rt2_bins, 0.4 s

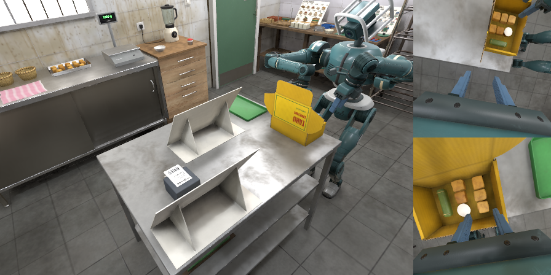R 461 -61 938, 25 -1 -97, -3 -100 1, 47. L 585 211 1097, 2 -24 -97, -100 4 -3, 50. Base. Camera 1543 588 1634, -46 -65 -60, -79 61 -6

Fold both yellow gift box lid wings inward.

0 127 129 133 128 128 128 145 128 128 128 128 128 128 139 128 128 128
